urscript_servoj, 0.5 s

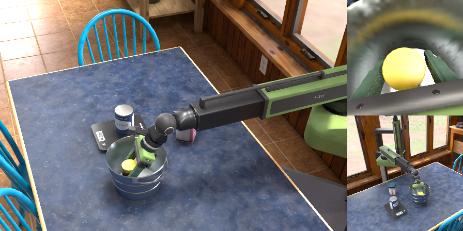R joints -45 228 -7 -57 -167, 691 612 814, 45 31 -84, 57 -82 0, 68. Torso joints 528. Camera 102 1611 2036, 30 -71 -64, -92 -40 3
servoj([-0.7917, 0.228, -0.1214, -1.0032, -2.9223])
rq_move(97)
set_torso([0.528])

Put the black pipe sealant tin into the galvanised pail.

servoj([-0.7928, 0.224, -0.1264, -0.9863, -2.9186])
set_torso([0.585])
